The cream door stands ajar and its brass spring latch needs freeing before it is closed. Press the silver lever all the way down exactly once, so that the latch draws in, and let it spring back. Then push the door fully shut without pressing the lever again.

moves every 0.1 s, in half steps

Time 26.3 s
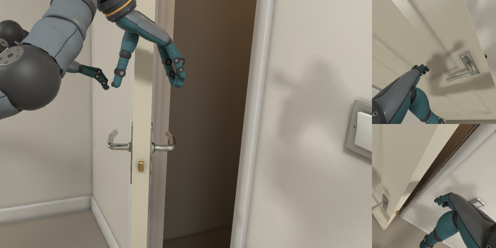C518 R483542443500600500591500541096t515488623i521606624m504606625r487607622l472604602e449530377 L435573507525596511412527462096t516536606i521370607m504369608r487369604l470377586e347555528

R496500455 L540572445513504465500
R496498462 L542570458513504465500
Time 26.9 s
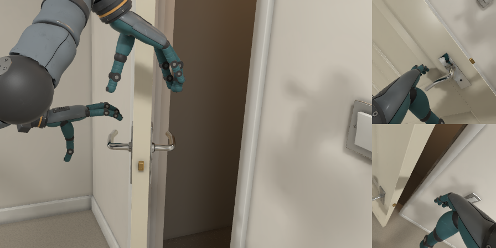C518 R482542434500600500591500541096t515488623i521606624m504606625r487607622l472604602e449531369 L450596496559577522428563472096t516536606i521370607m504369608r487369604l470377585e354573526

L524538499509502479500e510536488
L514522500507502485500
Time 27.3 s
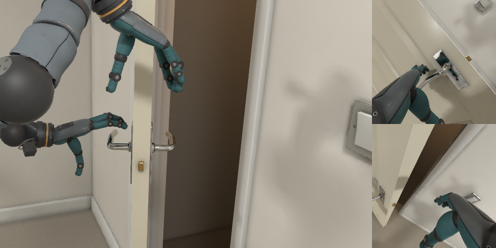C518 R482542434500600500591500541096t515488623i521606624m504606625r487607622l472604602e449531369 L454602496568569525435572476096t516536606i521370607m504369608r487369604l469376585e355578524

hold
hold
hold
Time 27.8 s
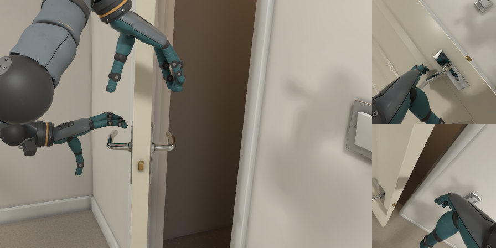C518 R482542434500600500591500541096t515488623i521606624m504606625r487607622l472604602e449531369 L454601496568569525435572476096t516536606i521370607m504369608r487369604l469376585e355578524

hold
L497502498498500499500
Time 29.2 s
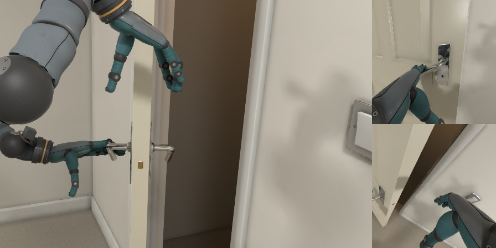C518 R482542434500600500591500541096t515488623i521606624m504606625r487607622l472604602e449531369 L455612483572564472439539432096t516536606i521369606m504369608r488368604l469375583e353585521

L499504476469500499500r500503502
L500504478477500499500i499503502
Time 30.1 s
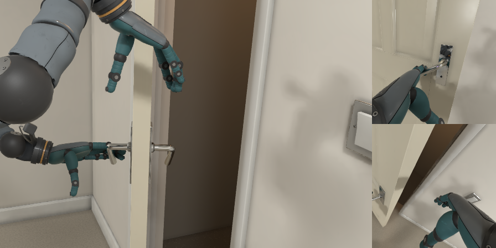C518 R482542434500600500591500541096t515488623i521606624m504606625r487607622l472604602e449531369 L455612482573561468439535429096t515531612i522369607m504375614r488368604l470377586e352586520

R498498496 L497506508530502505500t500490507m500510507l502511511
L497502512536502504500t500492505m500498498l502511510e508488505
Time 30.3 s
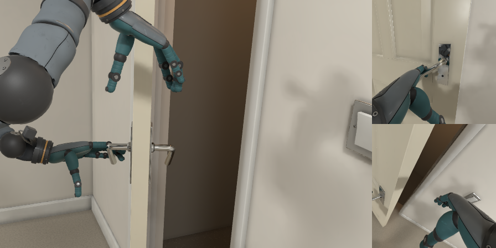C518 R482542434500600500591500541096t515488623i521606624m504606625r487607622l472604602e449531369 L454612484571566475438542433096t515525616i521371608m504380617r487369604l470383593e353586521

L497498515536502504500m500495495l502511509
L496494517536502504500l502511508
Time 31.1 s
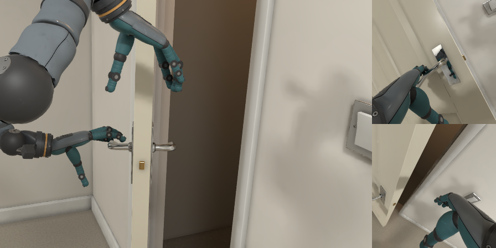C518 R482542434500600500591500541096t515488623i521606624m504606625r487607622l472604602e449531369 L454608493569572514436568465096t515517620i521371608m504374612r487369604l471394601e354582522

L499444502522500502500t500499501e516474508
L502412489513500501500e522468510
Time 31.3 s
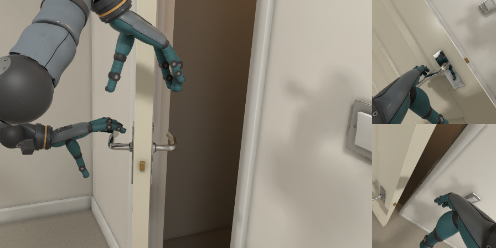C518 R482542434500600500591500541096t515488623i521606624m504606625r487607622l472604602e449531369 L454601494568571519435570470096t515516621i521371608m504374612r487369604l471395602e355579523

L504398479509500501500t500498501e534468506
L507398471506500502500t500498501e545472500
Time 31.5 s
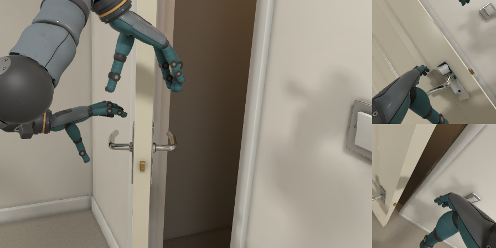C518 R482542434500600500591500541096t515488623i521606624m504606625r487607622l472604602e449531369 L455589491568571521435571472096t515516621i521371608m504374612r487369604l472395602e359576524

L508400465504500500500e555472495
L509404460506500499500e565468492
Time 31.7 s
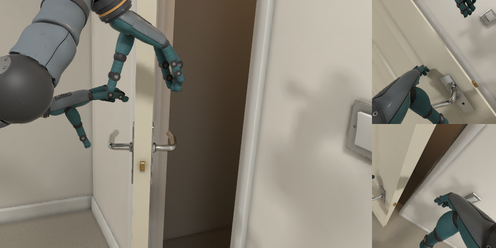C518 R482542434500600500591500541096t515488623i521606624m504606625r487607622l472604602e449531369 L455581488567571522435571473096t515515621i521371608m504374612r487369604l472395602e364572524

L507408459506500499500t500497501e569464485
L507414459504500500500t500489504i500505503m500503501r500501501l500487490e567464481
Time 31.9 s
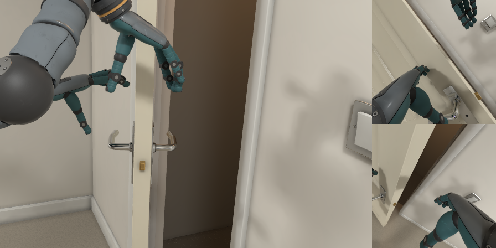C518 R482542434500600500591500541096t515488623i521606624m504606625r487607622l472604602e449531369 L457568483567570524435571475096t515513622i521372608m504374612r487369604l472395602e372568523

L507430464504500500500t500498501i500503502m500503502r500502502l500495497e558466480
L506446473i500507506m500507506r500507507l500504502
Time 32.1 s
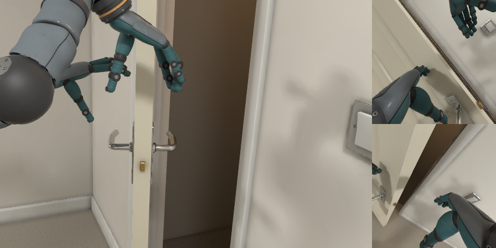C518 R482542434500600500591500541096t515488623i521606624m504606625r487607622l472604602e449531369 L458561479567570525434572476096t515509624i521375611m504377614r487371606l472388597e379564520

L503470485i500510509m500511509r500511509l500505503
Li500511508m500512508r500512509l500504503
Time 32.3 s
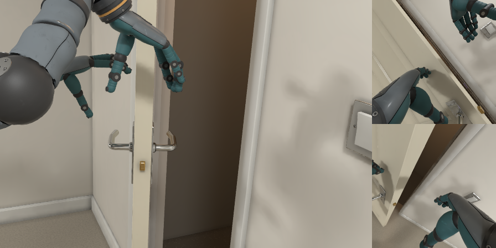C518 R482542434500600500591500541096t515488623i521606624m504606625r487607622l472604602e449531369 L458559478567570525434571476096t515512623i521381617m504384620r487379613l472393600e382562519

Li500513508m500512507r500513508l500502502
Li500508504m500506503r500512507
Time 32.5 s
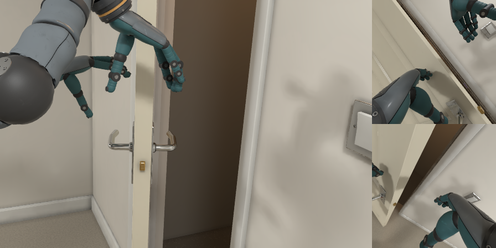C518 R482542434500600500591500541096t515488623i521606624m504606625r487607622l472604602e449531369 L458559478567570525435572476096t515512623i521389621m504391624r487387618l472395602e382562519

Li500506503m500504502r500504503
Lt500493502i500504501m500502500r500505503
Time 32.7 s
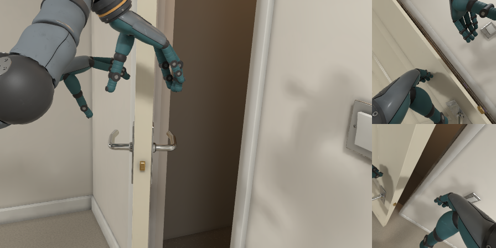C518 R482542434500600500591500541096t515488623i521606624m504606625r487607622l472604602e449531369 L458559478567570525435572476096t515511623i521392623m504393625r487390620l472396602e382562519

Lt501478504i500510503m500506501
Lt500501500i500501501m500499500
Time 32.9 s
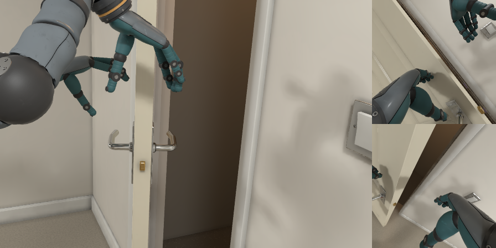C518 R482542434500600500591500541096t515488623i521606624m504606625r487607622l472604602e449531369 L458559478567570525435572476087t515499626i521397624m504396625r487393621l472396602e382562519

Lt500495501i500504502m500503501
Lt500512497i501498500m500499500
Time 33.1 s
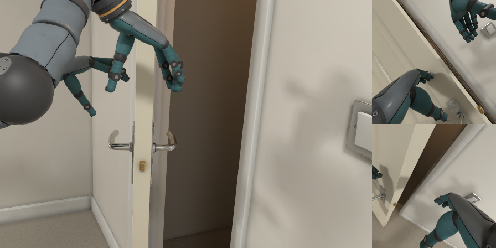C518 R482542434500600500591500541096t515488623i521606624m504606625r487607622l472604602e449531369 L458559478567570525435572476091t515503625i521397625m504395625r487393622l472396602e382562519

L497500498t500508498i500498500m500499500
Lt500509498i500497499
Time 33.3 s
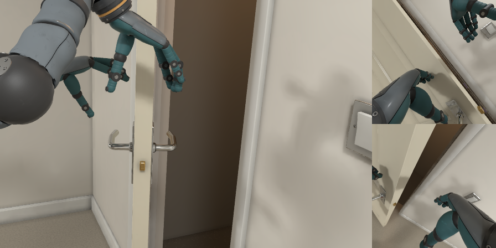C518 R482542434500600500591500541096t515488623i521606624m504606625r487607622l472604602e449531369 L458559478567570525435572476096t515510624i521394624m504394625r487394622l472396602e382562519

hold
L503500499
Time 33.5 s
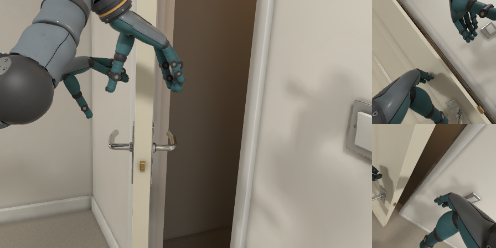C518 R482542434500600500591500541096t515488623i521606624m504606625r487607622l472604602e449531369 L458559478567570525435572476096t515512623i521397625m504394625r487394622l472396602e382562519

L516500501
L532500502501500498500
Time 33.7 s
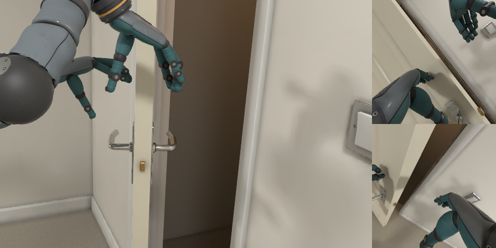C518 R482542434500600500591500541096t515488623i521606624m504606625r487607622l472604602e449531369 L461559478567570525435572476096t515512623i521397625m504394625r487394622l472396602e382563519

L547500504502500497500
L558502506502502497500
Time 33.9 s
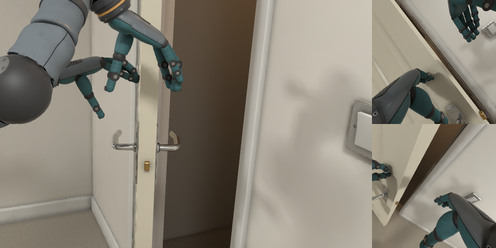C518 R482542434500600500591500541096t515488623i521606624m504606625r487607622l472604602e449531369 L466559479569568525436573477096t515512623i520399626m504394625r487394622l472396602e384563517

L576506511502504494500i502494498e519504486
L590506515503504492500i502493498e523504484
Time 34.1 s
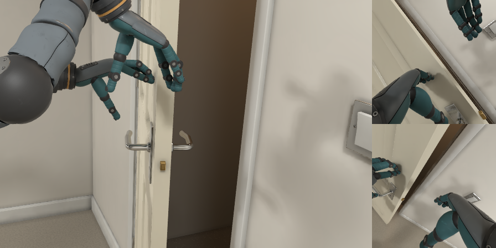C518 R482542434500600500591500541096t515488623i521606624m504606625r487607622l472604602e449531369 L476560480571566525437575478096t515512623i520398625m504394625r487394622l472396602e386564516

L600504519503504492500i502493498e533504474
L605502522504504491500i501493498e536506471
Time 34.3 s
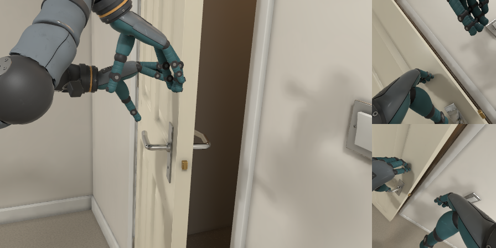C518 R482542434500600500591500541096t515488623i521606624m504606625r487607622l472604602e449531369 L485560482572565525438576479096t515512623i521395624m504394625r487394622l472396602e390564513

L604500527503504488500e539504466
L602502530503504488500i500498499
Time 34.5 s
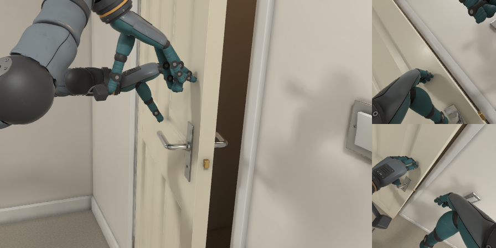C518 R482542434500600500591500541096t515488623i521606624m504606625r487607622l472604602e449531369 L500561486575561524442579482096t515512623i522391623m504394625r487394622l472396602e394564510

L600502534502504489500i500502501
L594502535502504489500
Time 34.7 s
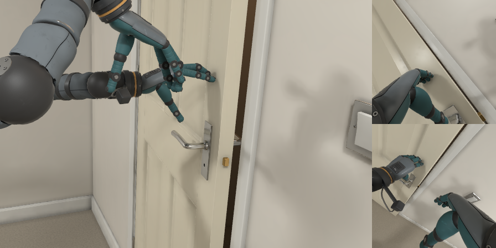C518 R482542434500600500591500541096t515488623i521606624m504606625r487607622l472604602e449531369 L512561490578559524444581483096t515512623i522392623m504394625r487394622l472396602e399565505

L579500532501502491500
L563498528502502494500
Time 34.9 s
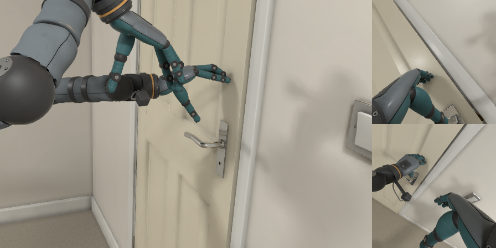C518 R482542434500600500591500541096t515488623i521606624m504606625r487607622l472604602e449531369 L520561493579556524446583484096t515512623i522394624m504396625r487395622l472396602e403564499

L551496524502502494500
L538506522m500494500r501495499
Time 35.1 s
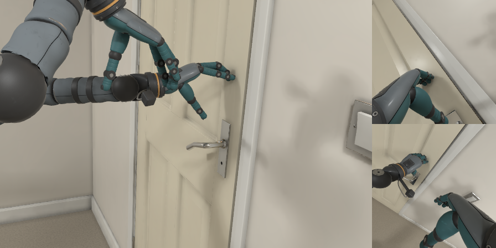C518 R480541433501600500591499541096t515488623i521606624m504606625r487607622l472604602e449531369 L523559494582553524449585486096t515512623i521396625m504403626r487403623l472396602e407564493

Li500498499m500489499
Lm500487499r501488498
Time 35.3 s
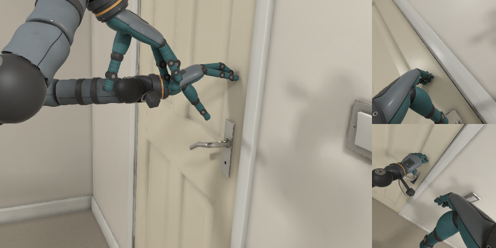C518 R481542433500600500591500541096t515488623i521606624m504606625r487607622l472604602e449531369 L525560495582552524450585486096t515512623i522395624m504400625r488400622l472396602e408564490

R505502503 L505504503500500500500t500499500i499500500m499490499r500489498
Lm499488499r500488497
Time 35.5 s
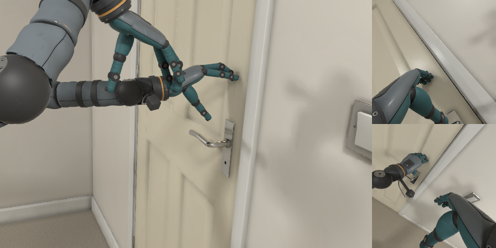C518 R482542434500600500591500541096t515488623i521606624m504606625r487607622l472604602e449531369 L525561495582551525451586486096t515511623i521394624m504398625r488398623l472396602e408565491

L503502507m499488499r500488497
Lr500487497
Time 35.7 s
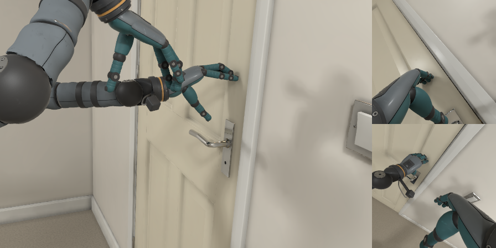C518 R482542434500600500591500541096t515488623i521606624m504606625r487607622l472604602e449531369 L525561495582551525451586486096t515511623i521395624m504397625r488397622l472396602e408565491

Lm499488499r500488497
Lr499488496
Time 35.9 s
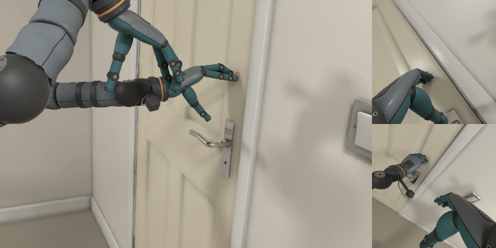C518 R481542434500600500591500541096t515488623i521606624m504606625r487607622l472604602e449531369 L524561495582551525451586486096t515511623i521395624m504397625r488396623l472396602e408565491

L503498507m499488498r499488496
L501498506r499488496
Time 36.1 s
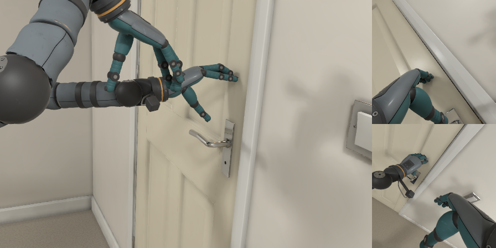C518 R482542434500600500591500541096t515488623i521606624m504606625r487607622l472604602e449531369 L524561494582551525451586486096t515511623i521395624m504396625r488394622l472396602e407566492

L501498506m500488498r499489496
L498498506
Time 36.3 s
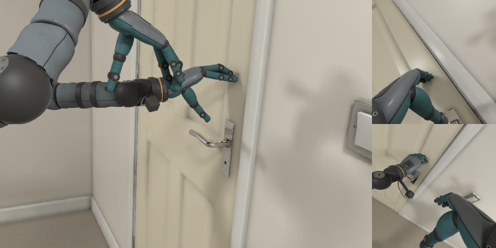C518 R482542434500600500591500541096t515488623i521606624m504606625r487607622l472604602e449531369 L524561494582551525451586486096t515511623i521395624m504395625r488393621l472396602e407566492

hold
L498496503r499494498
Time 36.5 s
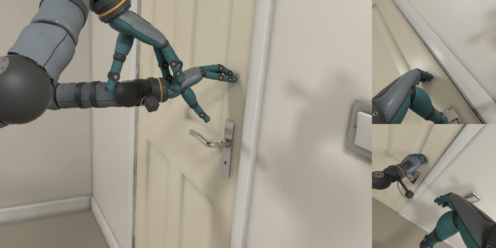C518 R482542434500600500591500541096t515488623i521606624m504606625r487607622l472604602e449531369 L524562494582552525450586486096t515511623i521395624m504394625r488389620l472396602e407566492

L496496502
L495496504r499497499
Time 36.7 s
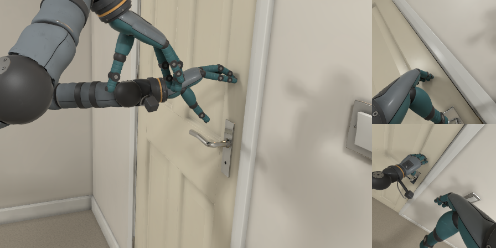C518 R482542434500600500591500541096t515488623i521606624m504606625r487607622l472604602e449531369 L524562494582552525450585486096t515511623i521395624m504393625r487388620l472396602e407566493

L493496503r500499500
L490494501m500492499r500501500
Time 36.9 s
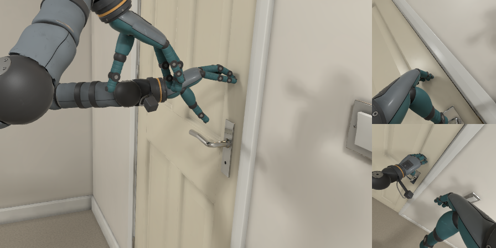C518 R482542434500600500591500541096t515488623i521606624m504606625r487607622l472604602e449531369 L524562494582552525450585486096t515511623i521395624m504390625r487386619l472396602e406566494

L467494493m500494499r500505501
L436494485498500503500m500497499r500506502
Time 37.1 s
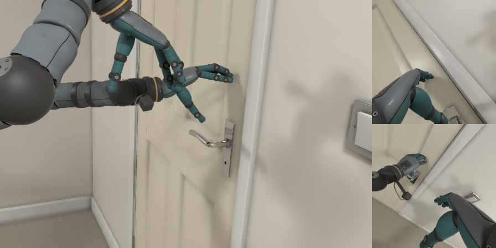C518 R482542434500600500591500541096t515488623i521606624m504606625r487607622l472604602e449531369 L519562493581553524449585486096t515511623i521395624m504386624r487390620l472396602e404567496

L414494478m500506501r500505502
R494498501 L408494474496502502500m500508501e455510552
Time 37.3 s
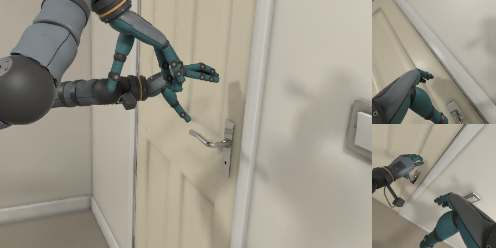C518 R482542434500600500591500541096t515488623i521606624m504606625r487607622l472604602e449531368 L512561491581553524448584486096t515511623i521395624m504387624r487392621l472396602e399569503

L409496475m500507501e456506546
L417496477e460506536
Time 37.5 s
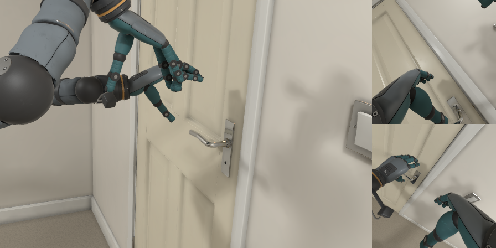C518 R482542434500600500591500541096t515488623i521606624m504606625r487607622l472604602e449531369 L500561488581554523448584485096t515511623i521395624m504394625r487394622l472396602e394570508

L434498481498500503500
L449498486
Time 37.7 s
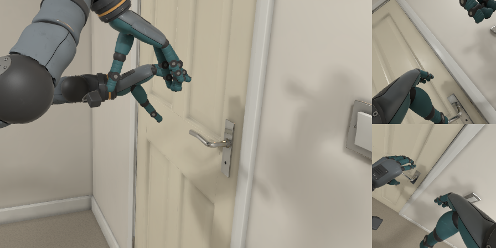C518 R482542434500600500591500541096t515488623i521606624m504606625r487607622l472604602e449531369 L494561486580555522447583484096t515511623i521395624m504394625r487394622l472396602e390571511

L470498490
hold
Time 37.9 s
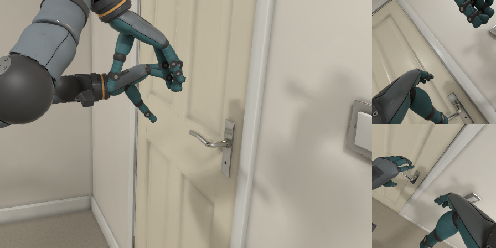C518 R482542434500600500591500541096t515488623i521606624m504606625r487607622l472604602e449531369 L492561486580555522447583484096t515511623i521395624m504394625r487394622l472396602e388571512

hold
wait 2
L496498500
